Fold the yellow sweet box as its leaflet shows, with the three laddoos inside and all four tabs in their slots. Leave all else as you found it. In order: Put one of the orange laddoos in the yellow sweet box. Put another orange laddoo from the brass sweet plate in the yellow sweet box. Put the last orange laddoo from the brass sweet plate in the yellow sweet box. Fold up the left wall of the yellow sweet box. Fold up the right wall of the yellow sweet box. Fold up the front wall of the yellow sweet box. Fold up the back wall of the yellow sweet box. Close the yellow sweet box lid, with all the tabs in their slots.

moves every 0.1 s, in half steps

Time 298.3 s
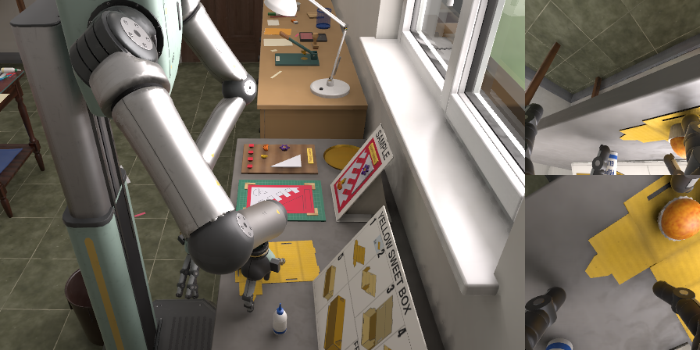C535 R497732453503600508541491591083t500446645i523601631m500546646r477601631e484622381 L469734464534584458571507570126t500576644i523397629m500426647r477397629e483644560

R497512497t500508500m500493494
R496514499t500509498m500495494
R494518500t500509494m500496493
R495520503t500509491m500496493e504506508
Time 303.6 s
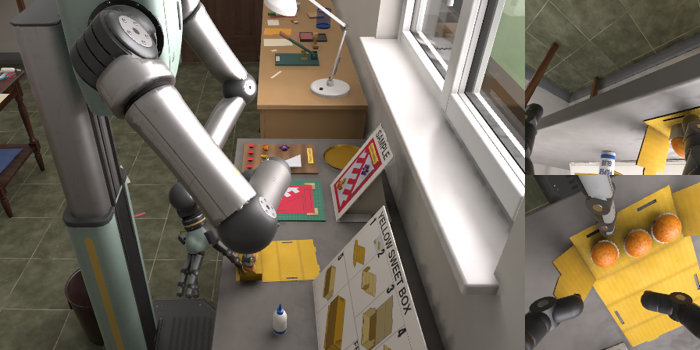C535 R495719473503600508530491595048t500466629i523602629m500532630r477602629e493626395 L469735465534584458570506571126t500577645i523397629m500426647r477397629e483644560

R521490500500464500500
R526492506500462500500e527480512
R530494507500462500500
R536496507500464500500
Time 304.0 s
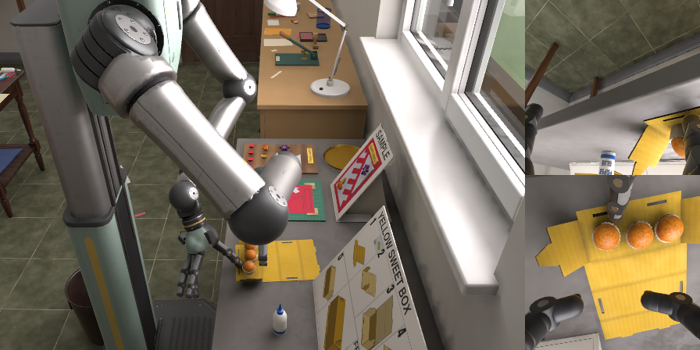C535 R501717474500600509502491600048t500466629i523602629m500532630r477602629e498622396 L469735465534584458570506571126t500577645i523397629m500426647r477397629e483644560

R535498505500464500500
R536498507500462500500
R535498508500462500500
R533500507500464500500
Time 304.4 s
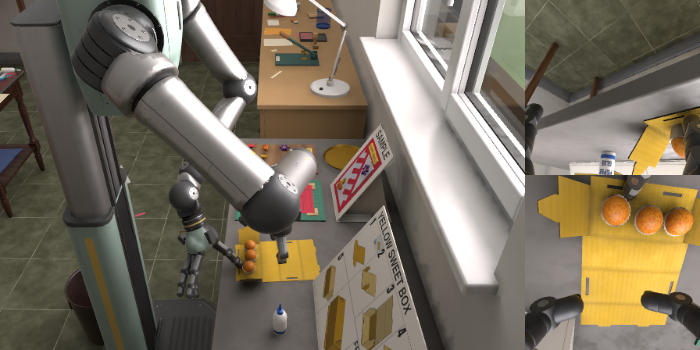C535 R509717475498600509474491596048t500466629i523602629m500532630r477602629e503619400 L469735465534584458570506571126t500577645i523397629m500426647r477397629e483644560

R533502507500464500500
R535502508500464500500 Lt500488504
R534506510500464500500
R534508513498462499500
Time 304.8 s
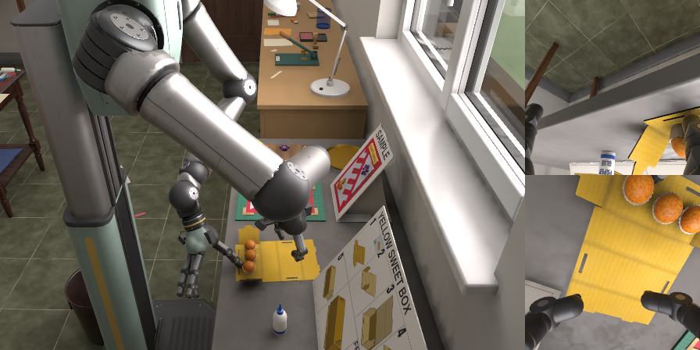C535 R516718476495600508449491585048t500466629i523602629m500532630r477602629e507616405 L469735465534584458570506571126t500577644i523397629m500426647r477397629e483644560

R532512511498462499500
R534512510500464500500
R531514510500464500500
R531514510500462500500
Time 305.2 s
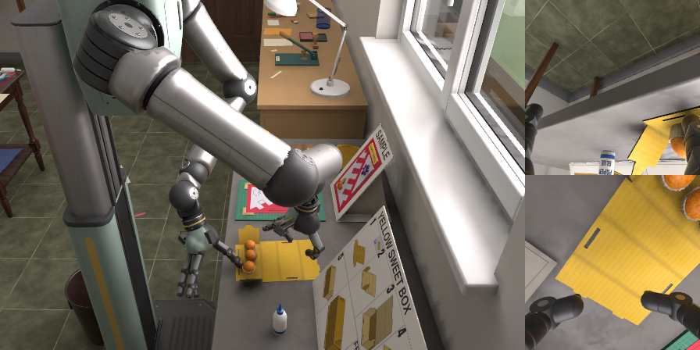C535 R523721478493600506427491567048t500466629i523602629m500532630r477602629e511615412 L469735465534584458570506571126t500577644i523397629m500426647r477397629e483644560

R526514509500464500500 Lt500488505
R522514508501464498500e517490533
R518514507501464498500
R516514506500464500500
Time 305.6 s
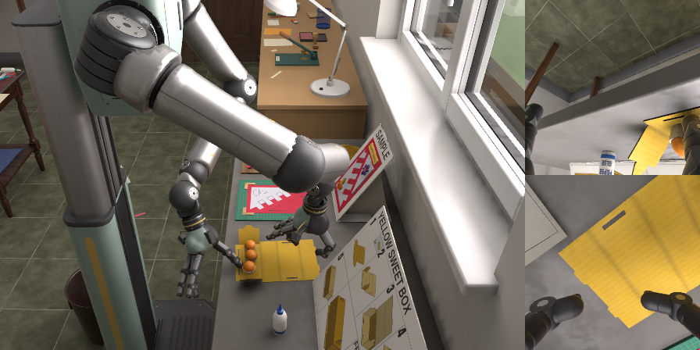C535 R528724480492600504412491547048t500466629i523602629m500532630r477602629e514613419 L469735465534584458570506571126t500577645i523397629m500426647r477397629e483644560

R510516506500464500500
R509518505500462500500
R510518503500462500500
R509520505500462500500
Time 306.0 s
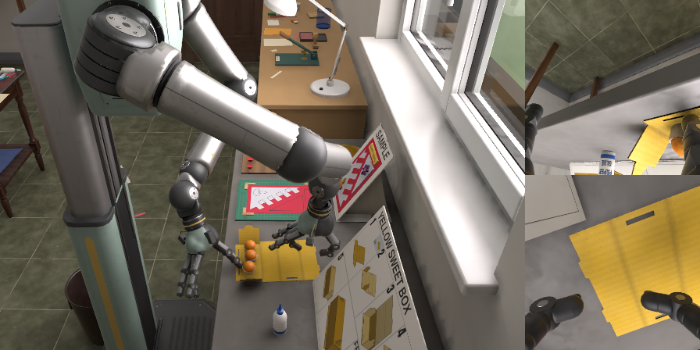C535 R531729481491600502402491517048t500466629i523602629m500532630r477602629e515613426 L469734465534584458570506571126t500577645i523397629m500426647r477397629e483644560

R506522502498464499500
R505522504501466498500 Lt500488504
R503514503501480498500
hold
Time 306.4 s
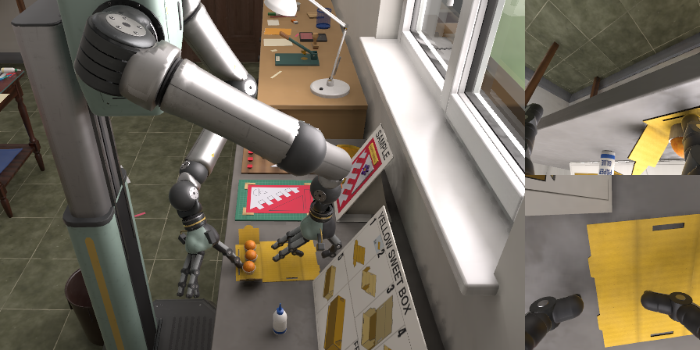C535 R533733482491600500401491495048t500466629i523602629m500532630r477602629e516613431 L469734465534584458570506571126t500577645i523397629m500426647r477397629e483644560

hold
R497498500500500500500
R498500499
R500510500
R497522500
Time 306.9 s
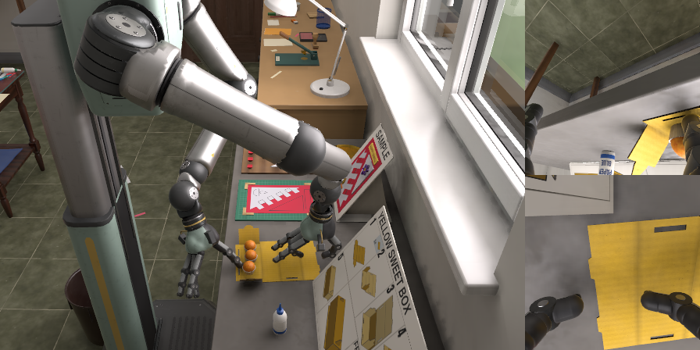C535 R533734482491600499401491494048t500466629i523602629m500532630r477602629e515614432 L469734465534584458570506571126t500577645i523397629m500426647r477397629e483644560

R494524500
R494520498
R491512498
R488506498
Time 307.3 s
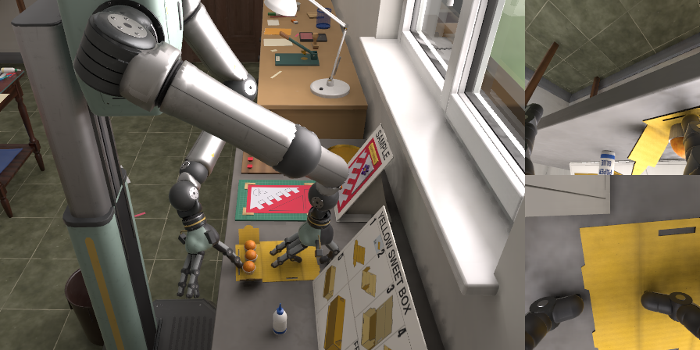C535 R532738482491600499401491494048t500466629i523602629m500532630r477602629e514617434 L469734465534584458570506571126t500577645i523397629m500426647r477397629e483644560

R487502500
R486500498
R487500500
R490500499
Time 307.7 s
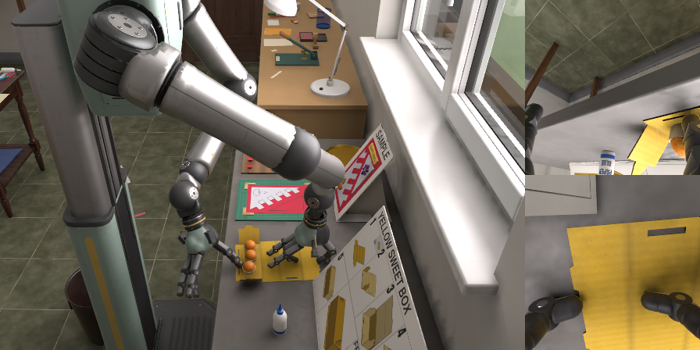C535 R530738482492600500401492494049t500465629i523602629m500532630r477602629e514617432 L469734465534584458570506571126t500577645i523397629m500426647r477397629e483644560

Rt500502499
R493500499
R493496499
R494492500t500504499
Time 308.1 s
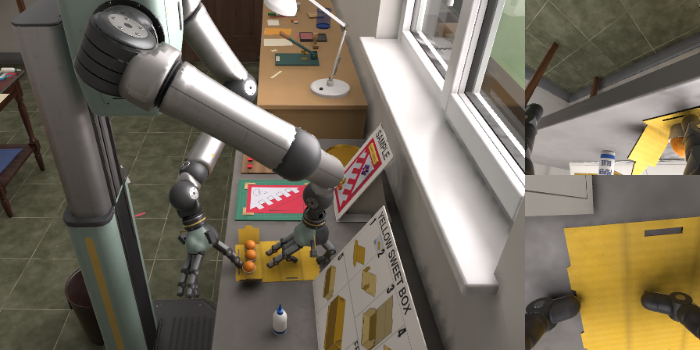C535 R529738482492600499400492494051t500463629i523602629m500532630r477602629e514617432 L469734465534584458570506571126t500577645i523397629m500426647r477397629e483644560

Rt500505499
R494496500
Rt500506498 Lt500488505
hold
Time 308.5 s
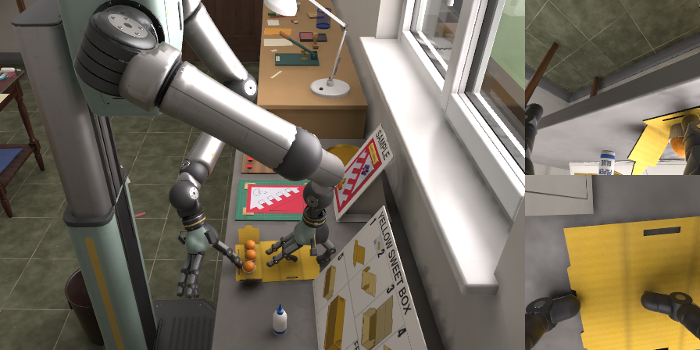C535 R529737482492600499401492494051t500463630i523602629m500532630r477602629e514616431 L469734465534584458570506571126t500577645i523397629m500426647r477397629e483644560

Rt500507498
Rt500507499
Rt500507499 Lt500488504
Rt500508499
Rt500508500
R487496500
R483490501
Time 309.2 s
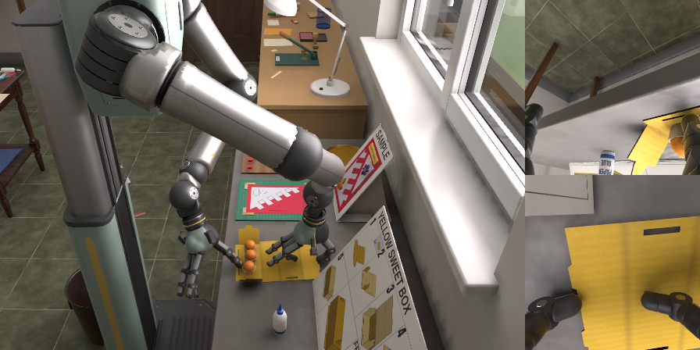C535 R529737482492600499400492495051t500464632i523602629m500532630r477602629e514616431 L469734465534584458570506571126t500576645i523397629m500426647r477397629e483644560

R482482500
R482476500t500510498
R480470499 Lt500489504
R476468498500500503500t500511497
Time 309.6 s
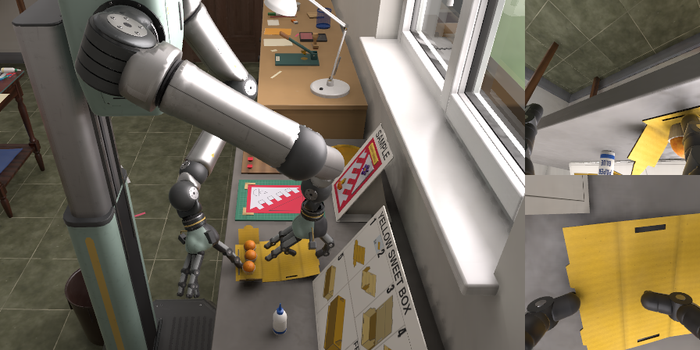C535 R528732482493600500400493495052t500462633i523602629m500532630r477602629e515613428 L469734465534584458570506571126t500576645i523397629m500426647r477397629e483644560

R473468498
R473470498t500512496
R488478498497494503500
R509484495494488500500
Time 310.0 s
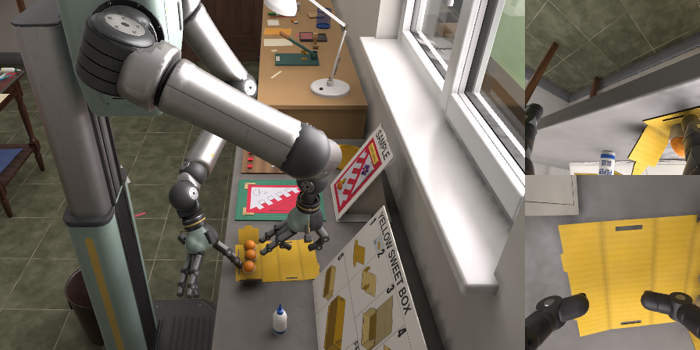C535 R525725481492600498401492492042t500472630i523602629m500532630r477602629e516611425 L469735465535584458570506571126t500577645i523397629m500426647r477397629e483644560

R526484493493484499500t500498499
R525490489490480499500t500494500
R523500485488476498500
R518512479487472497500e506490536
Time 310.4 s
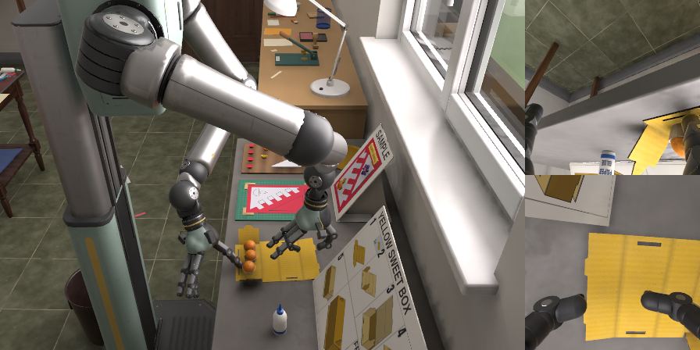C535 R531724478494599490403492477046t500468629i523602629m500532630r477602629e518608430 L469734465534584458570506571126t500577645i523397629m500426647r477397629e483644560

R513520475487470497500
R509522474488470495500
R506524471488470495500
R505524473491470495500
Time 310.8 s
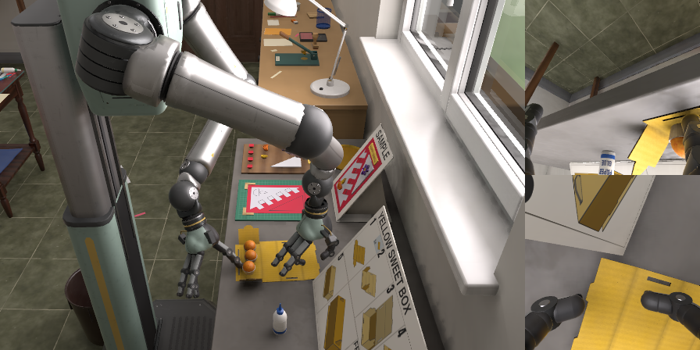C535 R533729472500598480411491456047t500467629i523602629m500532630r477602629e519608436 L469734465534584458570506571126t500577645i523397629m500426647r477397629e483644560

R503524474493470496500
R502526473493470496500e493516499
R501524477494476495500e490522494
R500522479495480496500e491518492
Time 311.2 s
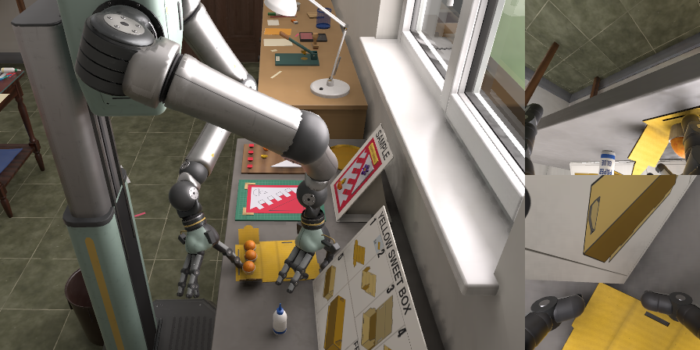C535 R534735467507597476421491439047t500467629i523602629m500532630r477602629e517611436 L469734465534584458570506571126t500577645i523397629m500426647r477397629e483644560

R499512489497488497500
hold
hold
hold
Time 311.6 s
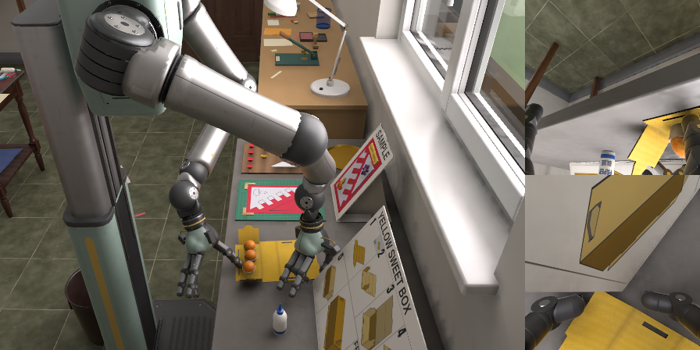C535 R534736466509597475423491436047t500467629i523602629m500532630r477602629e517612436 L469734465534584458570507571126t500577645i523397629m500426647r477397629e483644560

R498504499
R498510499499500502500
R494510500
R492506501
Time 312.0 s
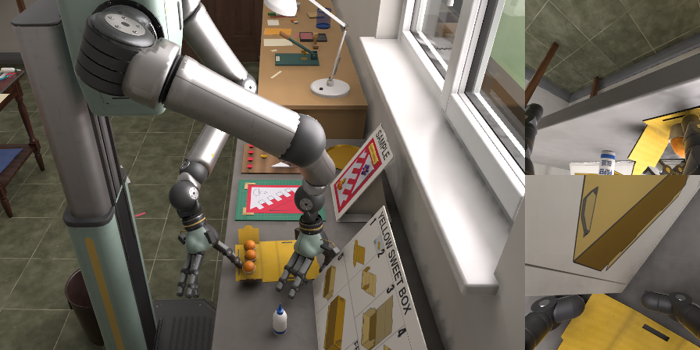C535 R533738466508596475423490437047t500467629i523602629m500532630r477602629e516613437 L469734465534584458570506571126t500577645i523397629m500426647r477397629e483644560

R490502499
R488500498
Rt500500499
hold
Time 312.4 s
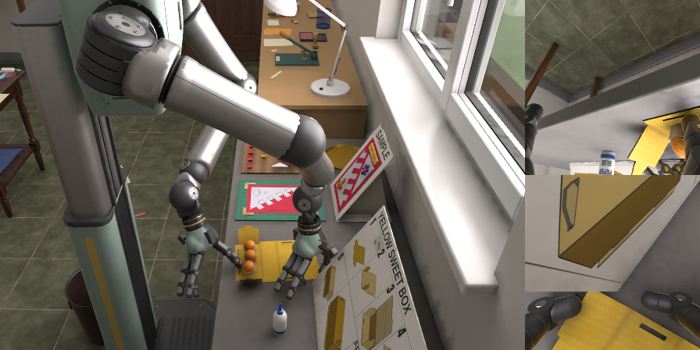C535 R532738466508596475423490437050t500464629i523602629m500532630r477602629e516613436 L469734465534584458570506571126t500577645i523397629m500426647r477397629e483644560

Rt500502499
Rt500503499
hold
Rt500504499
hold
R492494501
R492488501
R490482499t500504498
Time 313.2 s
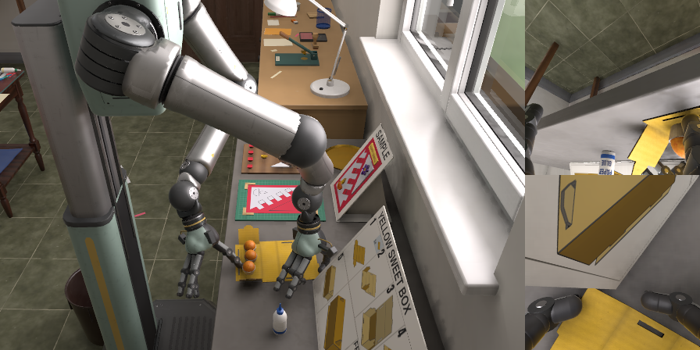C535 R532737466508596475423490437049t500465629i523602629m500532630r477602629e516612436 L469734465534584458570506571126t500577645i523397629m500426647r477397629e483644560

R487476500t500504499
R484472500t500505499
R482468500
R479470500
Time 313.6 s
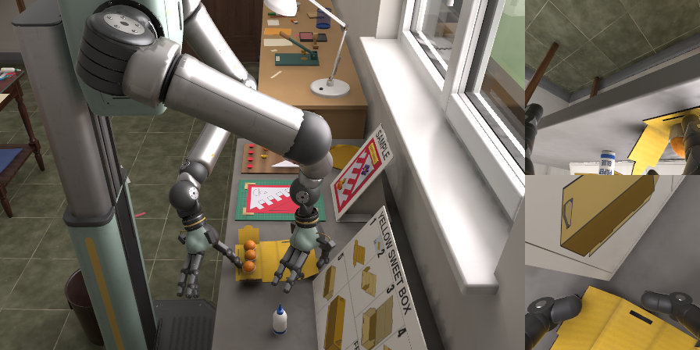C535 R530731466509596475423490437050t500465629i523602629m500532630r477602629e518609433 L469734465534584458570507571126t500577645i523397629m500426647r477397629e483644560

R479476500t500505500
R484486500t500505500
hold
Rt500504500
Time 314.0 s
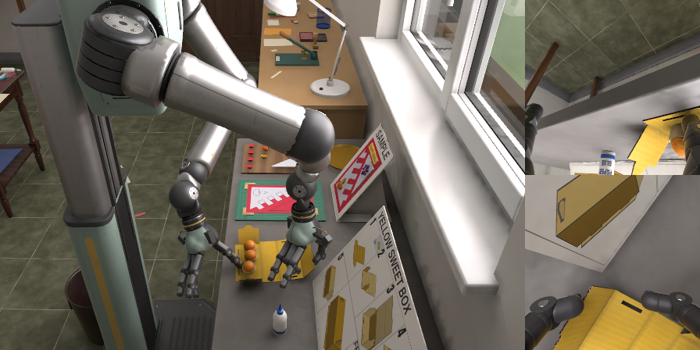C535 R528727466509596475423491437048t500466630i523602629m500532630r477602629e519607431 L469734465534584458570506571126t500577645i523397629m500426647r477397629e483644560

Rt500504500
R496500499
R508500499t500503500
R520500501t500503500
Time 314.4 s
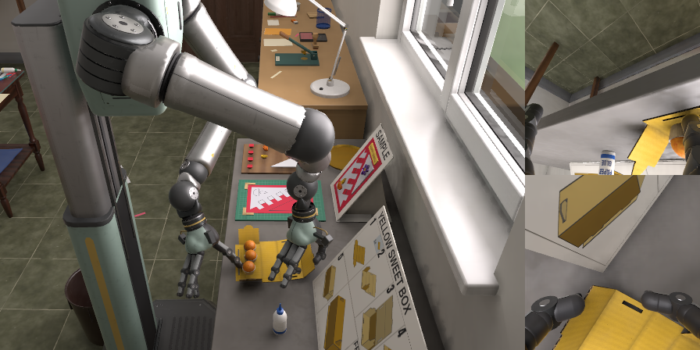C535 R529727466508596475423490437047t500467631i523602629m500532630r477602629e519607432 L469734465534584458570506571126t500577645i523397629m500426647r477397629e483644560

R523510501 L500516500493502502500
R521522500 L500520500493502496500e487508503
R513530500t500499499 L500520500494502495500e480510502
R506534500t500498498 L499520502494502495500e482510500
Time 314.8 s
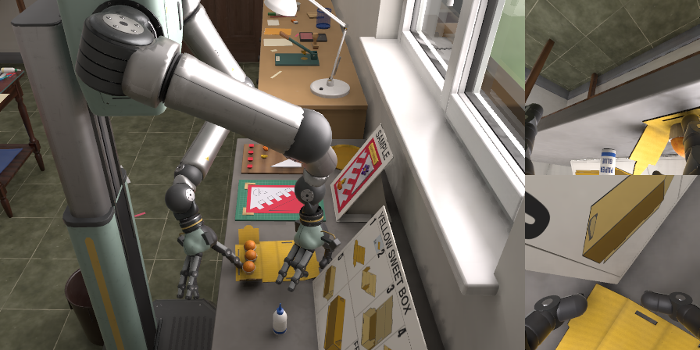C535 R533732466508596475423490437045t500469630i523602629m500532630r477602629e518609435 L469735465539582459571502571126t500576645i523397629m500426647r477397629e481646558

R496532499 L500520500492502494500e483510499
R490526499t500498499 L500520500492502494500e481512497
R484516500 L498520499494502495500e480512499
R477508499 L498518499494502495500e479512500
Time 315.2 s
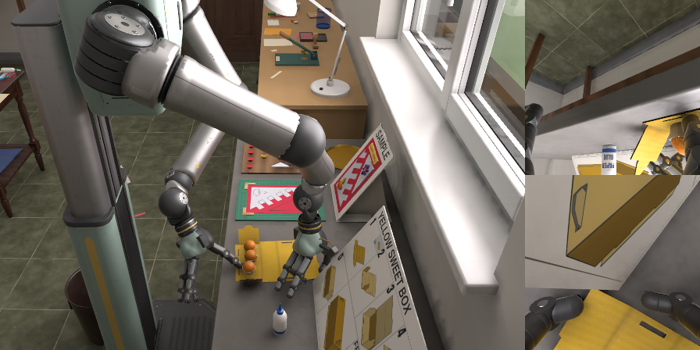C535 R532737466508596475423490437049t500466629i523602629m500532630r477602629e516613436 L469737465547578459571495570126t500577645i523397629m500426647r477397629e477648553

R470504498 L499518502492502494500e477512499
R465498502 L499516502494502495500e477510502
R465488502t500506498 L500514500494502498500
R469478503t500509497
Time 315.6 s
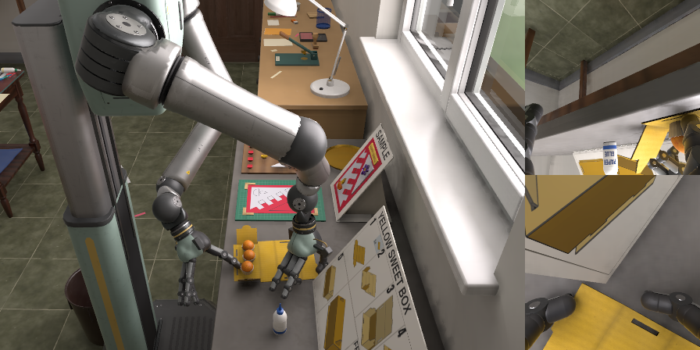C535 R529736465509596475422491437056t500459631i523602629m500532630r477602629e516613434 L468738465553574459570489571126t500576645i523397629m500426647r477397629e473650550

R473474501t500511497
R472472502502496504500t500513496 L504510501
R469470500503496505500t500513496
R466468497506494508500t500514495
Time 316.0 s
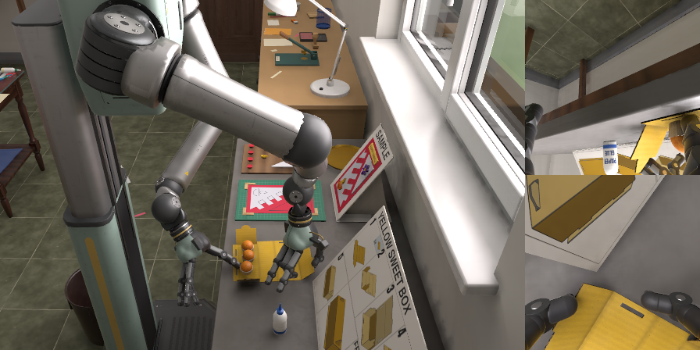C535 R526730466509597477423492437052t500462630i523602629m500532630r477602629e518609430 L468738465554574459570489571126t500576645i523397629m500426647r477397629e472650549

R464466496508492509500t500512496
R468464494508494509500t500508500m500501502 L504510501494502508500
R465460495511492509500
R458458494514490509500t500504501m500499500
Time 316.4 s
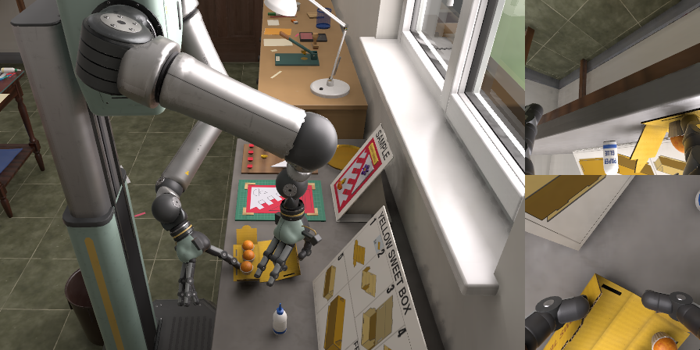C535 R518722465504599484427492433044t500471628i523602629m500533632r477602629e519604421 L468738465553574459570489571126t500576645i523397629m500426647r477397629e473650550

R454460493516490508500t500500505m500501502 Lt500490504
R451464493519488508500t500499501m500499499
R447472492519484503500t500495506m500503503e489478441
R442482491520480498500t500496505m500499498e482488441
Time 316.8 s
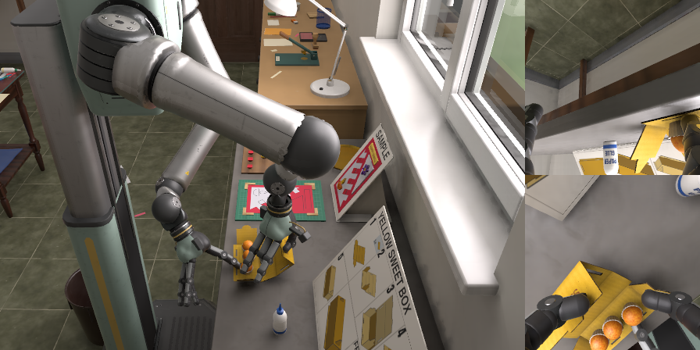C535 R508714464501600497434498425045t500470631i523602629m500533632r477602629e517598408 L468738465553574459570489571126t500576645i523397629m500426647r477397629e473650550

R444492492519476493500t500494505m500503503e467508431 L503510503
R448500490520474488500t500495502e449524418
R457506492525476489500t500493503m500506507e433526405
R468510494528480492500m500501501e422522403
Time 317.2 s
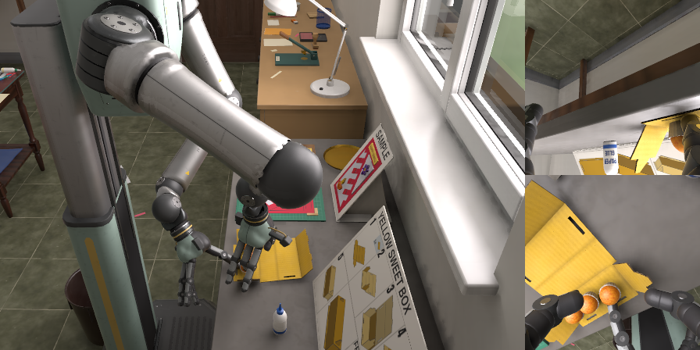C535 R497714462506599513449515415055t500464636i523603629m500536636r477603629e507602390 L468738465553574459570489570126t500576645i523397629m500426647r477397629e473650550

R478512495529480490500t500495502m500503504e415518408
R484514494532480490500t500498501m500499500e416512419
R490514494533482491500t500497502m500504505e425506434 Lt500490504
R497514495533484491500t500499501m500500501e434504448
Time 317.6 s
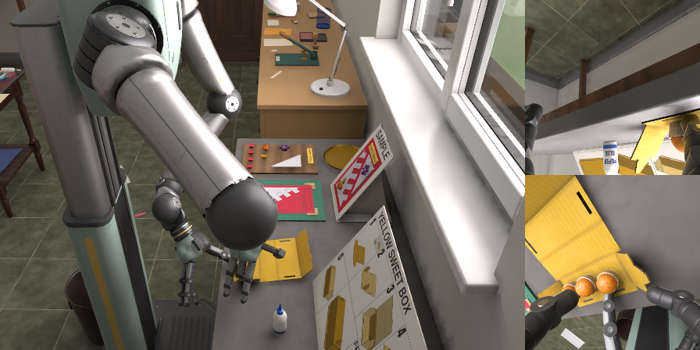C535 R493717461508593536463536415062t500459639i523603629m500538639r477603629e491604374 L468738465553574459570489570126t500576645i523397629m500426647r477397629e473650550

R501516493533484491500t500497503m500504505e444504461
R503516490533484491500t500500499m500500501e456502471
R506514487533486491500t500498504m500504506e470504483
R506514487533486491500t500494504m500506505e478506489
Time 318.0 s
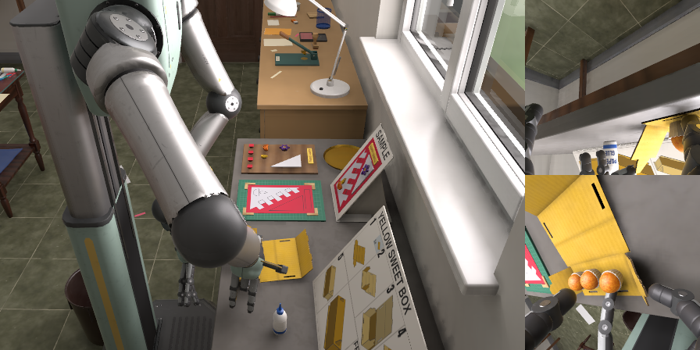C535 R494720459508581558475558422067t500457641i523603629m500542643r477603629e481605368 L468738465553574459570489570126t500576645i523397629m500426647r477397629e473650550

R504508493521492494500m500506504 Lt500491504
Rm500504501
hold
Rt500499500 Lt500491503
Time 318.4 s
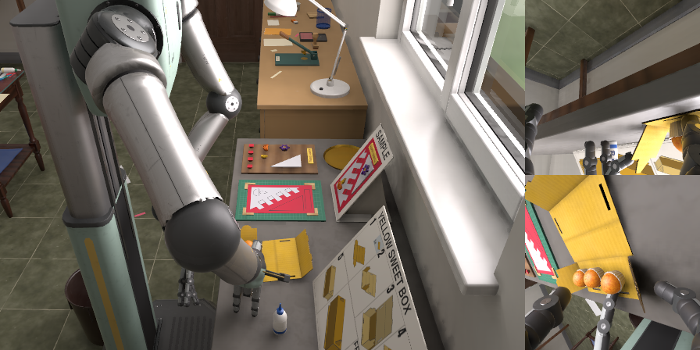C535 R494721458508575565480566427080t500451645i523603629m500548647r477603629e480606367 L468738465553574459570489570126t500576645i523397629m500426647r477397629e473650550

R499498502499500502500t500501500m500499500
R497488500486506504500m500499500
R497478503472512508500
R499474504467514509500t500503500i500499501m500495500r500499501
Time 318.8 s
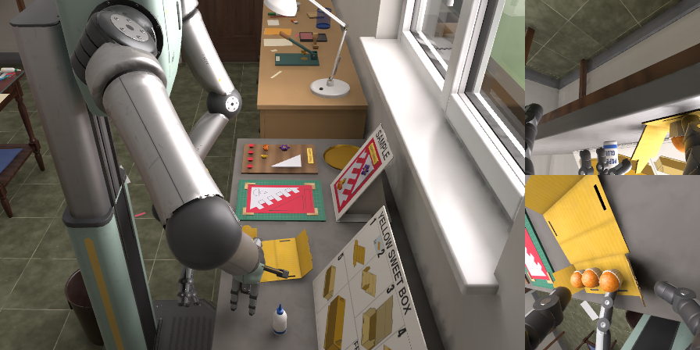C535 R494719458508582557474557422079t500451645i523603629m500547647r477603629e481604367 L468738465553574459570489570126t500577645i523397629m500426647r477397629e473650550

R500474506465514507500t500501500i500501500m500499500r500501500
R504476508465514507500t500502500i500500501m500496500r500500501
R507480511467514509500t500506500i500496503m500490500r500496503
R510486513473520511500t500501500i500499500m500499500r500499500
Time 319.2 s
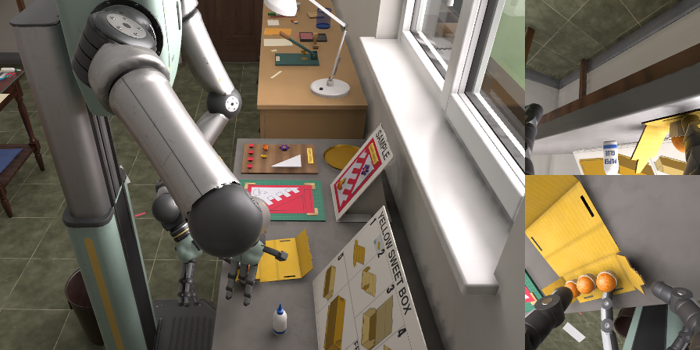C535 R494714459508594534463535414072t500453645i523601630m500543647r477601630e489603372 L468738465553574459570489570126t500577645i523397629m500426647r477397629e473650550

R513490516477526512500t500501500i500501499m500497500r500501499
R520494520478530510500t500506500i500498502m500492497r500498502e559510560
R527496520481530510500t500503496i500502499m500500496r500502499e558508567
R535496524481530510500t500501500m500501500 Lt500490504
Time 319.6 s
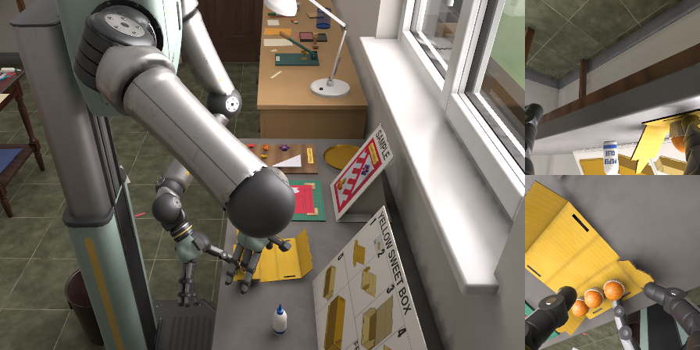C535 R499713462506598519443519420061t500458645i523601631m500536644r477601631e500605383 L468738465553574459570489570126t500577645i523397629m500426647r477397629e473650550

R536496522481532510500t500503499i500499501m500499500r500499501
R539498525481532510500t500500497i500500499m500501496r500500499
R542500525481532510500t500503493m500499493
R542500525483530511500i500502498m500500493r500502498
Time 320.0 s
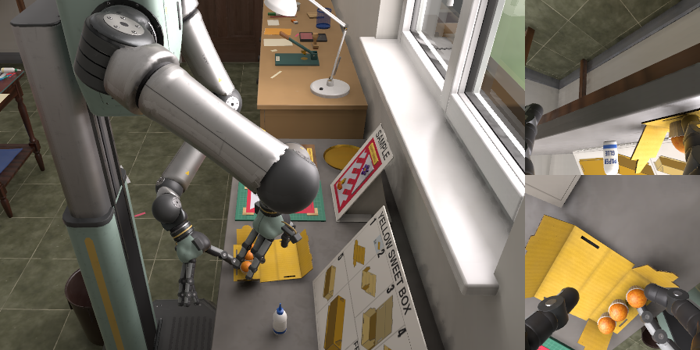C535 R507713467501600504425504434060t500460641i523601630m500537641r477601630e510606399 L468738465553574459570489570126t500576645i523397629m500426647r477397629e473650550

R540502523486532514500t500503493m500498493
R545508524488532514500t500502495
R549512525493532515500t500502496m500498496
R554516529494534516500t500501497
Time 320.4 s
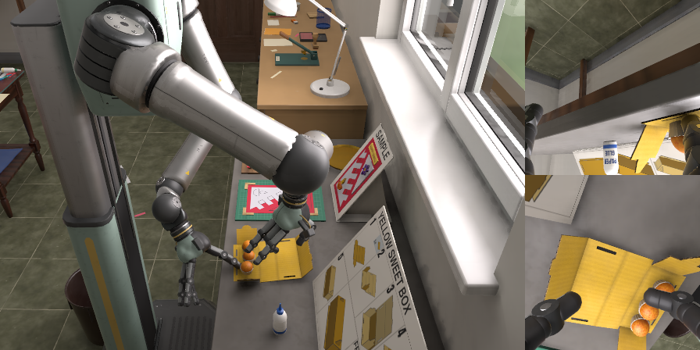C535 R515714471492600497413491452054t500463635i523603629m500535635r477603629e514608411 L468738465553574459570489570126t500576645i523397629m500426647r477397629e473650550

R555520531494534516500t500501500m500498499
R551524530494532516500t500502503i500497503m500493498r500497503
R543526526494532516500t500500499i500500501m500498497r500500501
R535530521494532513500t500501498m500499500
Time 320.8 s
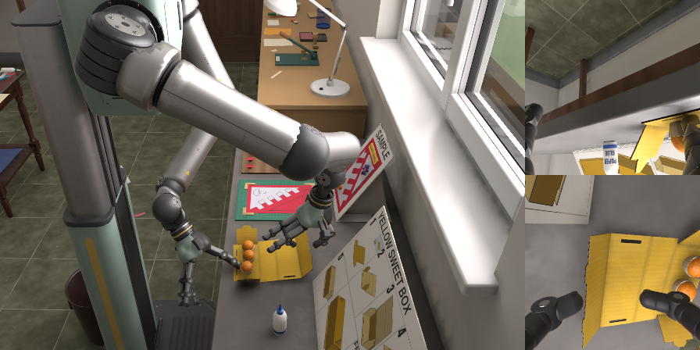C535 R527719478476597497405476478048t500465634i523602630m500530632r477602630e516611426 L468738465553574459570489570126t500576645i523397629m500426647r477397629e473650550

R523534516494532513500t500503498i500499501m500497499r500499501
R509534508495520509500t500501497i500501499m500501499r500501499
R497534500497508503500m500501499
R490534497i500501499r500501499
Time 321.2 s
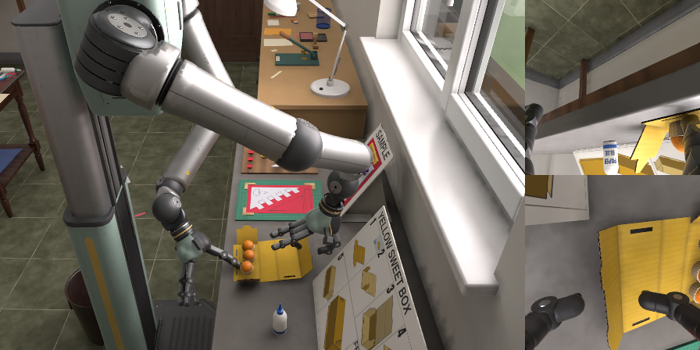C535 R530727480469595498405469494046t500467630i523602630m500530631r477602630e514616437 L468738465553574459570489570126t500576645i523397629m500426647r477397629e473650550

R490530499501502498500i500501499r500501499
R490524499
R493518499i500502498r500502498
hold
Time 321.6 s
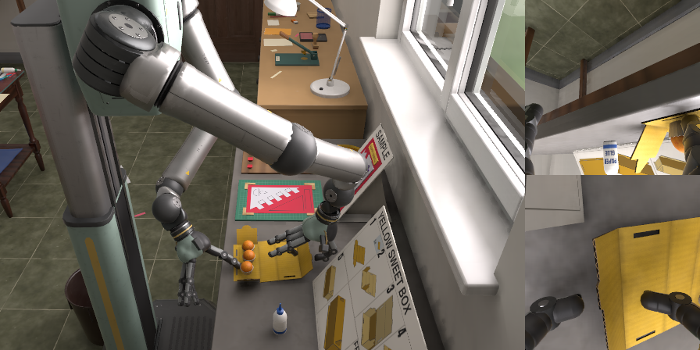C535 R528732480469595498405469495048t500466629i523601631m500531631r477601631e512619439 L468738465553574459570489570126t500576645i523397629m500426647r477397629e473650550

hold
R500500500
Rt500501500i500502498m500498500r500502498
Rt500504500m500495500
